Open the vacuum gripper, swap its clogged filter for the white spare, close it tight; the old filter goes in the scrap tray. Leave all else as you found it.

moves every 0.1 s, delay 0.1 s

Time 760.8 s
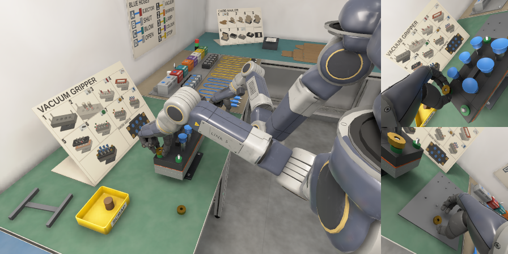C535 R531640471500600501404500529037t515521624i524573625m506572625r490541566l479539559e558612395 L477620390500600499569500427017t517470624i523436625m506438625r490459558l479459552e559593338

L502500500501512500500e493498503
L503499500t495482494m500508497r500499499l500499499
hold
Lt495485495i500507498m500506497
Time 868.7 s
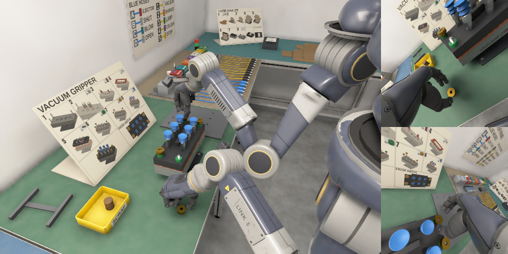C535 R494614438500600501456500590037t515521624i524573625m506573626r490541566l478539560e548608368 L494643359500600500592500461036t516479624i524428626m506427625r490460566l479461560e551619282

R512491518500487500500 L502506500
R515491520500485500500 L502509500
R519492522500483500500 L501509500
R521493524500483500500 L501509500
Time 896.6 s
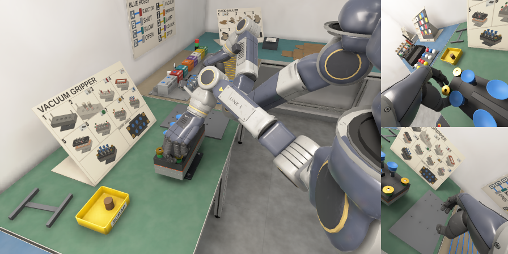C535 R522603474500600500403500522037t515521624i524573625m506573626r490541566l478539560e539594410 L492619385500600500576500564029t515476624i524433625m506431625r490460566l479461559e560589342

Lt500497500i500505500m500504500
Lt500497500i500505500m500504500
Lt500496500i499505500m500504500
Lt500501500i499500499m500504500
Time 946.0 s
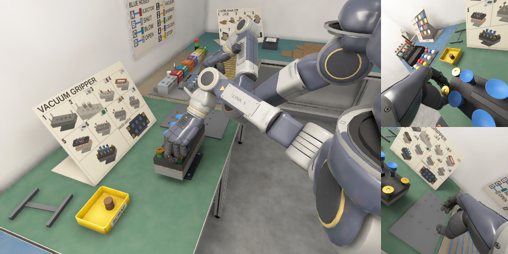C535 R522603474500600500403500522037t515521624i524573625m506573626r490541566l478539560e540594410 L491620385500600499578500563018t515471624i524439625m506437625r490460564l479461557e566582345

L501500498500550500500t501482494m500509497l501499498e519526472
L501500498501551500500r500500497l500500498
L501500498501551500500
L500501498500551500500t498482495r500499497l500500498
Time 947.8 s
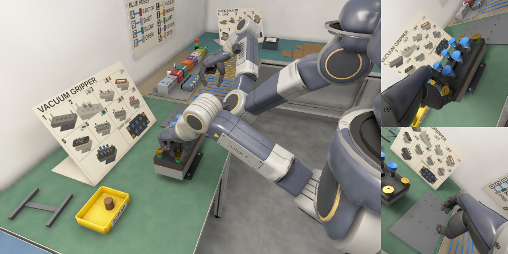C535 R522603474500600500403500522037t515521624i524573625m506573626r490541566l478539560e540594410 L492620385499600500564500423017t516471624i523439625m506438625r490458556l478459551e568600328

hold
hold
hold
hold
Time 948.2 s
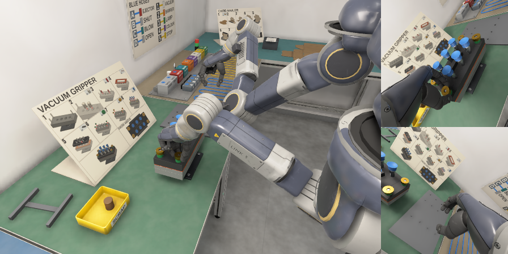C535 R522603474500600500403500522037t515521624i524573625m506573626r490541566l478539560e540594410 L492620385499600500564500423017t515471624i523440625m506437625r490457556l478459551e568600328

hold
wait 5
Li499509498
hold
hold
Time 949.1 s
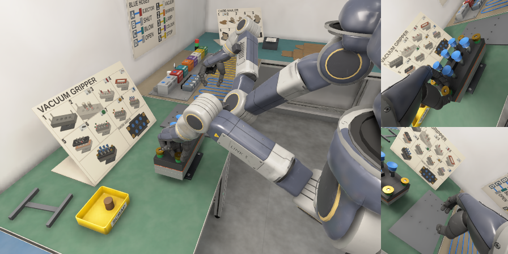C535 R522603474500600500403500522037t515521624i524573625m506573626r490541566l478539560e540594410 L492620385499600500564500423017t515471624i524440626m506437625r490457556l478459551e568600328

hold
hold
hold
hold
hold
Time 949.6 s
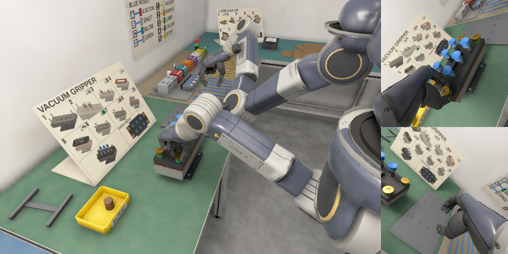C535 R522603474500600500403500522037t515521624i524573625m506573626r490541566l478539560e540594410 L492620385499600500564501423017t514471624i524440626m506437625r490457556l478459551e568600328

Lt499488497i499505498m500505498
Lt500498500i500501500m500501500
Lt500501500i500499500m500499500
Lt500502500i500497500m500497500
Lt499503500i500496500m500496500
Lt499505500i500492500m500494500r500501501l500501501
Lt500506499i500489499m500494500r500500503l501502503
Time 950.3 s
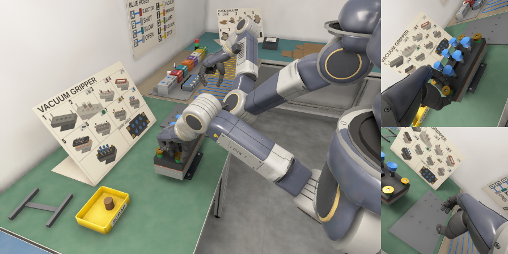C535 R521603473500600500403500522037t515521624i524573625m506573626r490541566l478539560e540594410 L491620385499600500564500423026t515475625i525436626m506433625r490457556l478459551e568600329

Lt500503500i499493500r500502506l501502505
Li499497500r500501503
Lr501503504
L501500499500492500500i500501500r500502503l500500502
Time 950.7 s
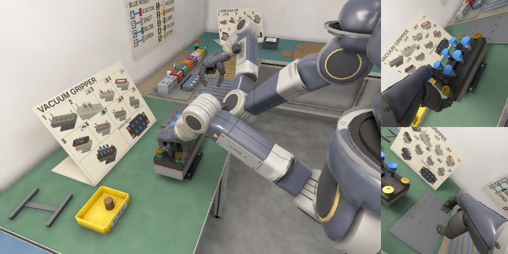C535 R522603474500600500403500522037t515521624i524573625m506573626r490541566l478539560e540594410 L491620385500600500564500424036t515479625i524427626m506428625r490459561l479461556e568600329

L501500499500472500500r500501503
L501500499500455500500r500500502l500500502
L502499499500450500500l500500502
L501499499500449501500r500499501
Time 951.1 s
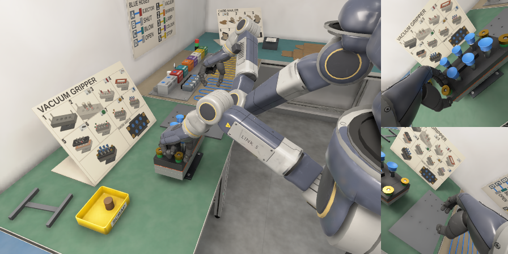C535 R522603473500600500403500522037t515521624i524573625m506573626r490541566l478539560e540594410 L492621385501600500592499462036t515479625i524428626m506428625r490461565l479461558e573597329

L500499500500448501500r500499501
L499499499500448500500
L499499499499449500500e480470532
L500498498499457501500
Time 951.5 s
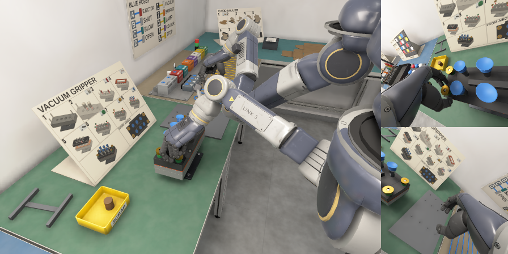C535 R522603474500600500403500522037t515521624i524573625m506573626r490541566l478539560e540594410 L491621385501600500592499539036t515479625i524428626m506428625r490460566l478461559e572588338

L500497498500477501500
hold
hold
L501500499
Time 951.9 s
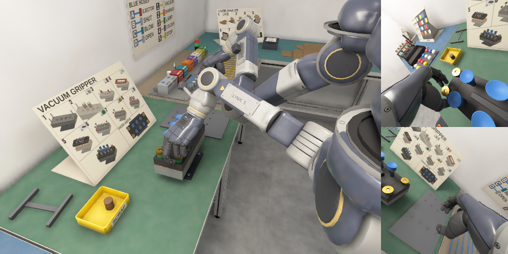C535 R522603474500600500403500522037t515521624i524573625m506573626r490541566l478539560e540594410 L491620385500600499577501564036t515479625i524428626m506428625r490460566l478461559e566581345

Lt500494500i500506500m501505500
hold
Lt500494500i500507500m500505500
Lt500494500i500507500m500505500
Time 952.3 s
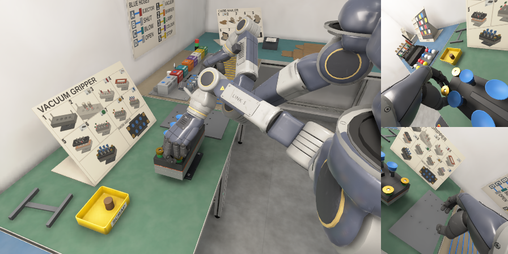C535 R522603474500600500403500522037t515521624i524573625m506573626r490541566l478539560e540594410 L491621385500600499577500564026t515474625i524433626m507433625r490460566l478461559e566581345

Lt500494500i500507500m500505500
Lt500500499i500507499m500505500
L501500498500508500500t500495498i499503499m500502499
L501500499500528499500t501486496i499505498m499505498r500500498l501500499
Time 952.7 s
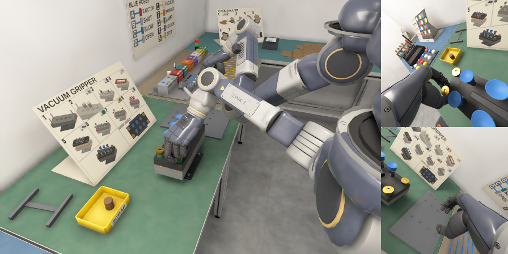C535 R522603474500600500403500522037t515521624i524573625m506573626r490541566l478539560e540594410 L491620385500600500578500563020t515473625i524439626m507437626r490460566l478461559e566581345

L502500499500544499500t502478494i498508497m499507497r500500497l501500497e522522476
L501500498501550500500t501477493i498510496m500509496r500500497
L501500498500551501500i498511496m500509496r500500497l501500497
L500500498500551501500t500480493r500500497
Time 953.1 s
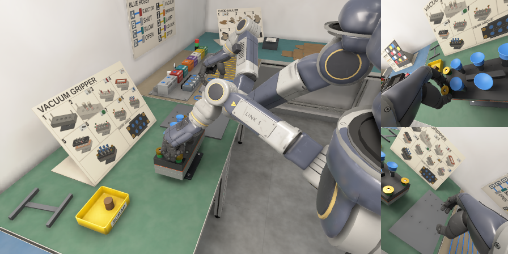C535 R522603474500600500403500522037t515521624i524573625m506573626r490541566l478539560e539594410 L492621385501600500600499502017t517470624i524439626m506437625r490460563l479461556e574590336

L499500498500551500500t499480493r500500497l500500498
L499500498501551500500r500500497l500500498e486512494
L499499498501543500500
L500499498501524500500t495479493m500507497r500499497l500499498
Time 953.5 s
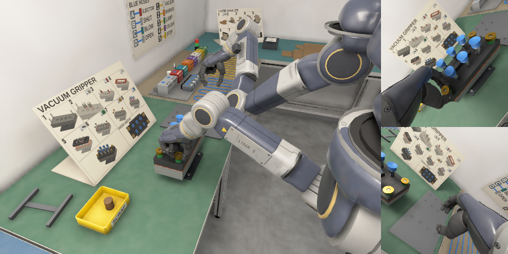C535 R522603473500600500403500522037t515521624i524573625m506573626r490541566l478539560e539594410 L492621385500600500574500432016t520470624i524439626m506439624r490460559l479461554e572597329

hold
L500499498500501500500t491480493m500505498
hold
Lt493488497i499507498m500503499l500499500
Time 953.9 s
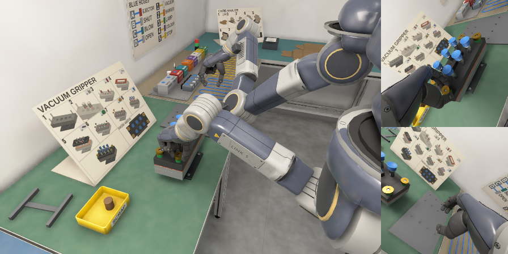C535 R522603474500600500403500522037t515521624i524573625m506573626r490541566l478539560e540594410 L492621385499600500564500424016t521470624i524438626m506439624r490459557l479460552e569599329

Lt499498500i500501500m500501500l500500501
Lt500501500i500499500m500499500l500501500
Lt500502500i500498500m500498500l500501500
Lt499503499i500497499m500496499
Lt498506500i500492500m500494500r500500502l500500501
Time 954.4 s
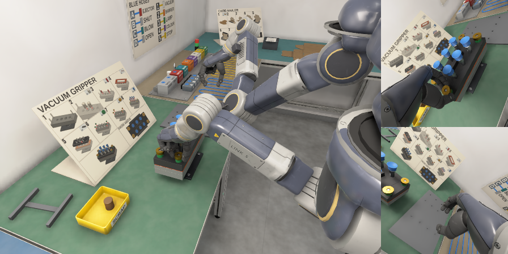C535 R522603474500600500403500522037t515521624i524573625m506573626r490541566l478539560e540594410 L491621385500600500564500424021t522473625i524436626m506437625r490459557l478460552e569599329

Lt495508500i500492500m500492501r500502503l501501502
Lt495505500r500501506l501501505
Lt496502500r500500504l500500503
Lt497500500m501498500r500500502l500500502
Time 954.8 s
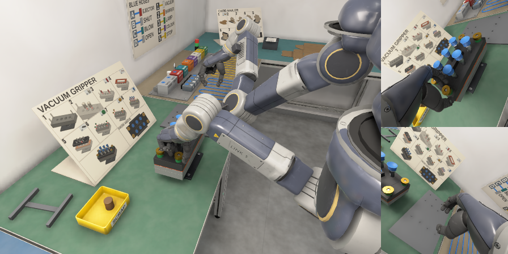C535 R522603473500600500403500522037t515521624i524573625m506573626r490541566l478539560e540594410 L491621385500600500564500423036t518479624i524428626m506429625r491460562l479461556e569599329

Lr500500502l500500502
hold
Lr500500502l500500502
Lr500500502
Ll500500501
L501500499500493500500
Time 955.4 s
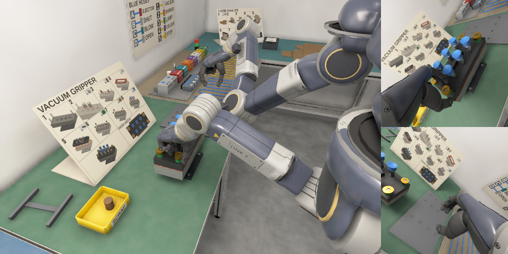C535 R522603474500600500403500522037t515521624i524573625m506573626r490541566l478539560e540594410 L491621385500600500564500423037t515479625i524427626m507428625r491460565l479461559e569599329

L501500499500476500500
L501499499500463500500
L502499500500459500500e516484508
L501499500500458501500
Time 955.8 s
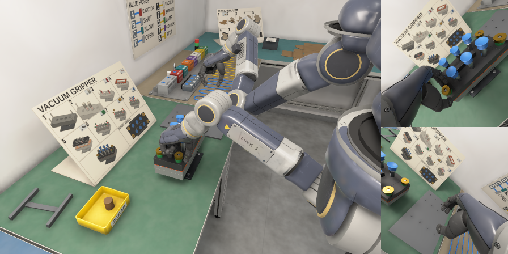C535 R522603473500600500403500522037t515521624i524573625m506573626r490541566l478539560e540594410 L492621385500600500589499455037t515479625i524427626m507428625r491460566l479461559e573597329

L501499499500457501500
L500499498500457500500
L500499499500457500500
L500498499500464501500
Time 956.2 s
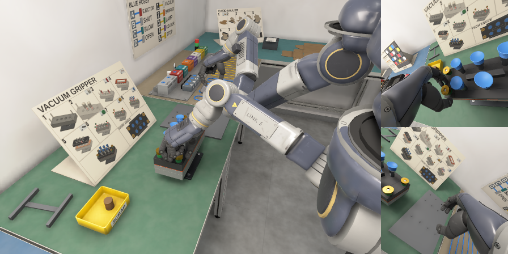C535 R522603474500600500403500522037t515521624i524573625m506573626r490541566l478539560e540594410 L492621385500600500598500518037t515479625i524427626m507428625r491460566l479461559e575589336

L500498499500481501500
hold
hold
Lt500497500i500504500m500503500
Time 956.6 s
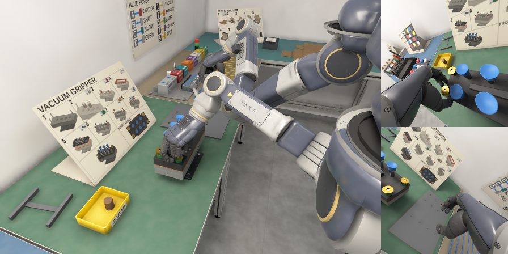C535 R522603474500600500403500522037t515521624i524573625m506573626r490541566l478539560e540594410 L491620385499600500591501542037t515479625i524427626m507428625r491460566l479461559e571585341

Lt500494500i500506500m500505500
Li500507500m500505500
Lt500495500i500507500m500505500
Lt500495500i500507500m500505500
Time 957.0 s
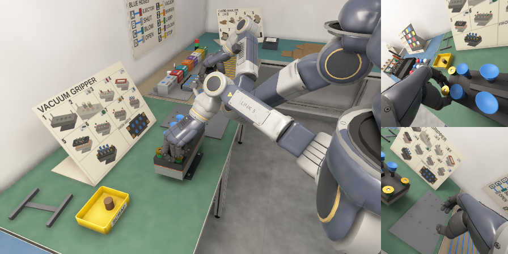C535 R522603474500600500403500522037t515521624i524573625m506573626r490541566l478539560e540594410 L491620385500600500591501542024t515473625i524435626m507433625r491460566l479461559e571585341

Lt500495500i500507500m500505500
L501499498500501500500t500497499i499503499m500502499
L501500499500511499500t501484495i498508497m499507497r499499499l500499499e506502496
L501500499500525499500t502472489i497514494m499513494r500500497l501500497
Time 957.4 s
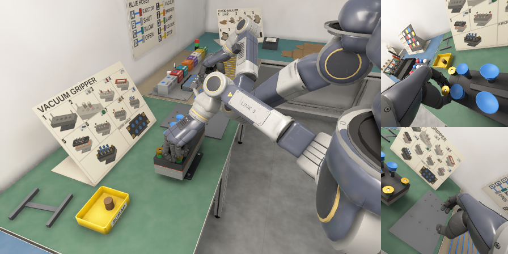C535 R521603474500600500403500522037t515521624i524573625m506573626r490541566l478539560e540594410 L491620385500600500593500536019t516471624i524438626m506436625r490460565l478461559e572585340

L501499498500533500500t503467486i497517493m499515493r500500497l501499497
L501499498500534501500t501469487r500500497
L501499498500534501500t499469487i498519493m500514494r500500497l500500498e506511486
L501499499500534500500t495470487r500500497l500500498
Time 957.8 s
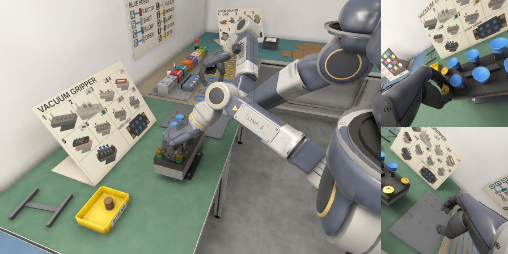C535 R522603473500600500403500522037t515521624i524573625m506573626r490541566l478539560e539594410 L492621385500600499600500492015t522469624i523438626m505439624r490460562l479460556e575591334

L501499500500534500500t492470487i497520492m500511495r500500497l500500498
L501499500500535500500
L501499498500535500500t490471487i496516493m500512494r500499498l500499498
L501499498501534500500
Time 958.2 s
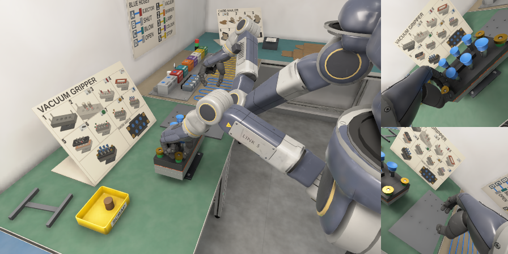C535 R522603474500600500403500522037t515521624i524573625m506573626r490541566l478539560e540594410 L492621385500600499583500444012t525467623i524440625m505440624r490460559l479460553e574595330

L500499498501523500500t486473487i497517493m501512494r500499498l500499498
L501499498500510500500
Lt495474488i497514494r499499499l500499499
Lt497473487i497512495m500516493
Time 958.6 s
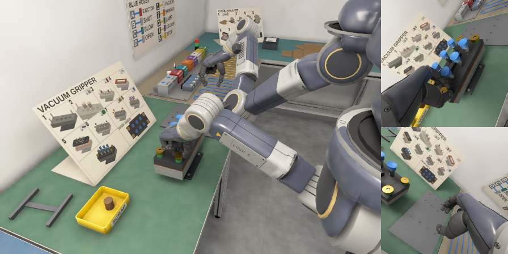C535 R522603474500600500403500523037t515521624i524573625m506573626r490541566l478539560e540594410 L493621386499600500564500423006t523463622i524446623m505438624r490459557l478459551e570598329

Lt497474488
Lt495484493i498506497m500511495r500500501l500500501
Lt492502500i500494500m501500498r500501504l500500503
Lt490517503i502484502m501491501r500501507l501503507
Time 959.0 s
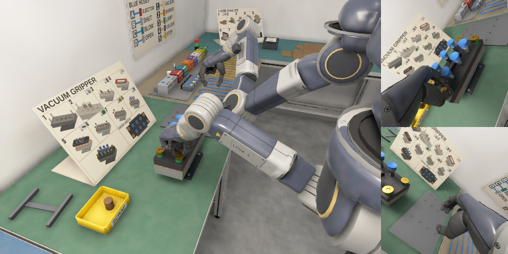C535 R522603474500600500403500522037t515521624i524573625m506573626r490541566l478539560e540594410 L493621386500600500563501423003t526459621i523445624m505438625r490459557l478458552e570598330

Lt489520503i502483502m501490501r500501507l500502504
Lt487520502i500487501m501491501
Li499495500m500496500l500500502
Lt499502500i499499500r500500502
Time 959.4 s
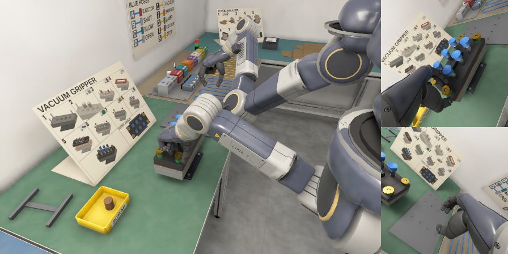C535 R521603473500600500403500522037t515521624i524573625m506573626r490541566l478539560e539594410 L492620385499600500564500423038t514480624i525427625m506427625r490460565l478460557e570598330

Lt502498500m500501500
L501499499l501500501
hold
hold
L500500499500483500500e511493502
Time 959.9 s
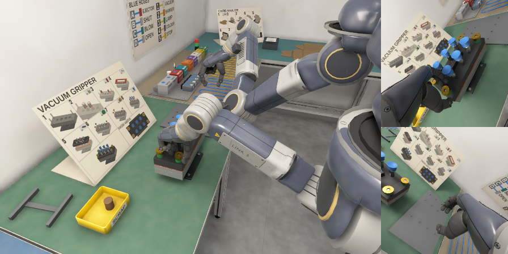C535 R522603474500600500403500522037t515521624i524573625m506573626r490541566l478539560e540594410 L492620385499600500564500423037t515480624i524427625m506428625r490460566l479461559e570598330

L501500499500467500500
L502498500500463500500
L501498499500462500500
L501499499500462501500
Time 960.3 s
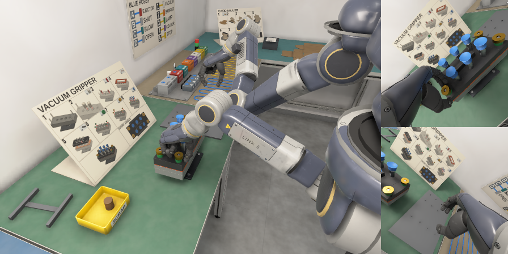C535 R522603474500600500403500522037t515521624i524573625m506573626r490541566l478539560e540594410 L492620385500600499588499453037t515480624i524427625m506428625r490460566l479461559e575594331

L500499499500465501500
L500499499500478501500
hold
hold
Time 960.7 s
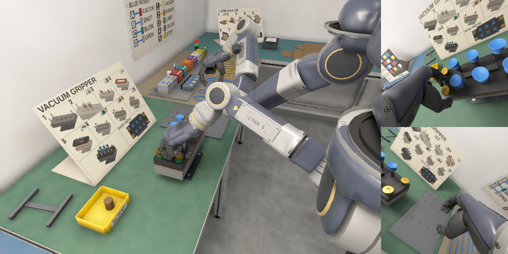C535 R522603474500600500403500522037t515521624i524573625m506573626r490541566l478539560e540594410 L492620385500600500600500500037t515480624i524427625m506428625r490460566l479461559e576590334

hold
Lt500496500i500505500m500505500
hold
Li500505500m500505500
